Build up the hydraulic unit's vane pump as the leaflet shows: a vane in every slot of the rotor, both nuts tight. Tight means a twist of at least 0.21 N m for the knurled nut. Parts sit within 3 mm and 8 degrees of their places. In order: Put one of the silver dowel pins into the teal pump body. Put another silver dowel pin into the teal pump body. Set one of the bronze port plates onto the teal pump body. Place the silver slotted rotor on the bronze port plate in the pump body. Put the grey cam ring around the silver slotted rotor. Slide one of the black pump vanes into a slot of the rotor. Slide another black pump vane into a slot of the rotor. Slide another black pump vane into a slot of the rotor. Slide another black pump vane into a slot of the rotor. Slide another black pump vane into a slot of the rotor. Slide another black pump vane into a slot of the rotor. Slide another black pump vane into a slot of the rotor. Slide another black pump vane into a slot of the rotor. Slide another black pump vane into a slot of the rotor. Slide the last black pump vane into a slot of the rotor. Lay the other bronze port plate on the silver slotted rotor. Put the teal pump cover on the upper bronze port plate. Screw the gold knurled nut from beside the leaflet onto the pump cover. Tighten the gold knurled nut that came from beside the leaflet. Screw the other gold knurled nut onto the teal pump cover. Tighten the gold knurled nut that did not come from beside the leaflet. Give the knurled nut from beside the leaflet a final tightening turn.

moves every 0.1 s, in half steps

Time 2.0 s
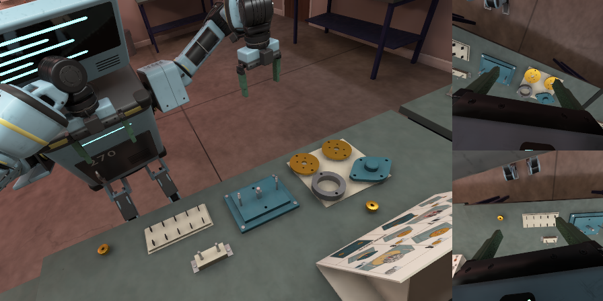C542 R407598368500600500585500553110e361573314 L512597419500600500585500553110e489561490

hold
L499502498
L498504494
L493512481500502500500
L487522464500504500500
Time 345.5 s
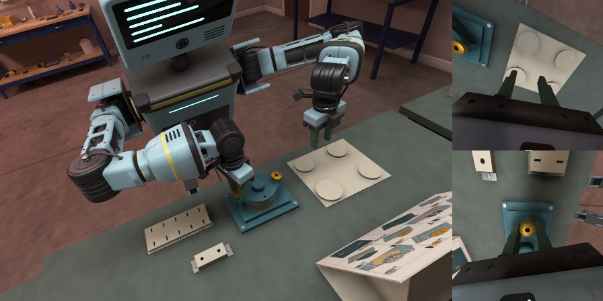C542 R485647359500600500441500581030e410593341 L552635390500600500586500552044e587586458

hold
hold
R500500500500500500515
R500500500500500500510
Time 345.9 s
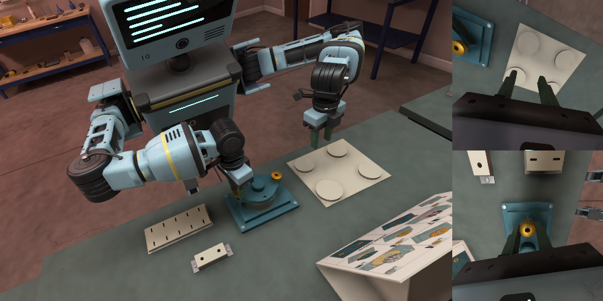C542 R485647359500600500444500583037e410593341 L552635390500600500586500552044e587586458

hold
hold
R500500500500496500500
R500500500500480500500
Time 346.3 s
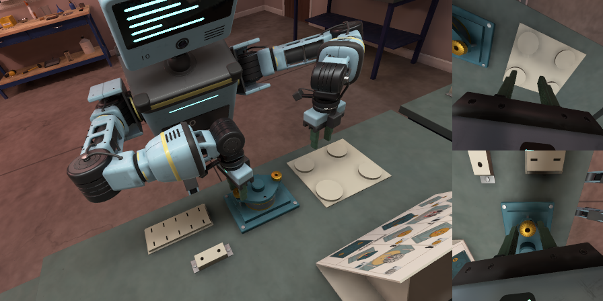C542 R485647359500600500441500581040e410593341 L552635390500600500586500552044e587586458

R500500500500456500500e500496500
R500500500500430500500
R500500500500410500500
R500500500500402500500
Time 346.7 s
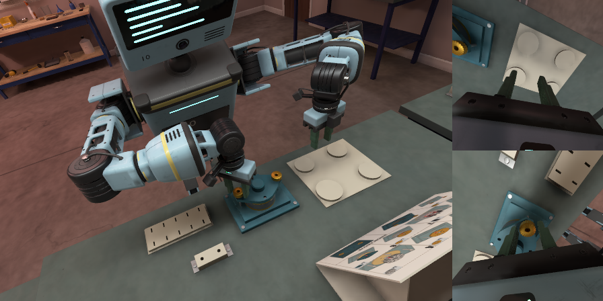C542 R485647359500600500407500537040e410593341 L551635390500600500586500552044e587586458

R500500500500400500500
R500500500500400500500
R500500500500400500500
R500500500500400500500
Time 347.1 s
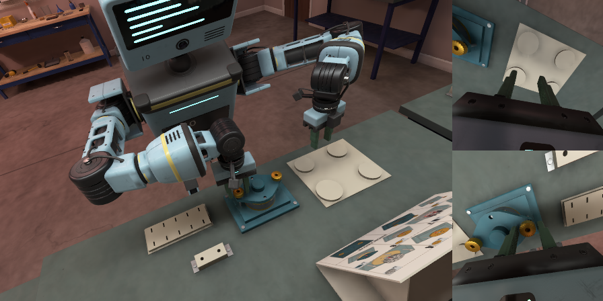C542 R485647359500600500404500473040e411595341 L552635390500600500586500552044e587586458

R500500500500400500500
R500500500500400500500
R500500500500400500500e497500499
R500502500500398500500e497498499
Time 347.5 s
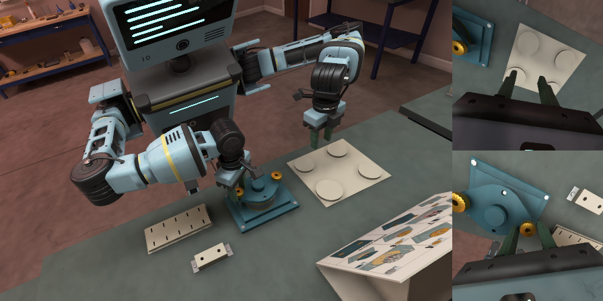C542 R485647359500600500456500410040e411596341 L551635390500600500586500552044e587586458

R500500500500398500500
R500498500500400500500
R500500500500400500500
R500502500500400500500
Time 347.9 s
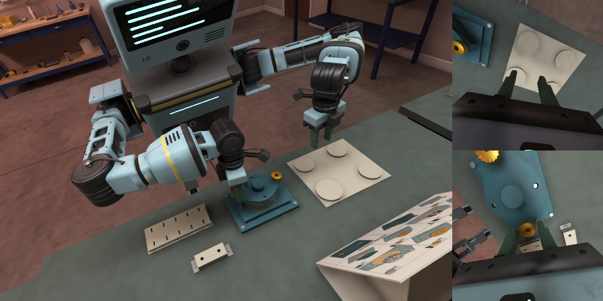C542 R485647359500600500521500402040e411597341 L551634390500600500586500552044e587586458

R500502500502400499500
R500500500502400499500
R500498500500400500500
R500498500500400500500e501496502
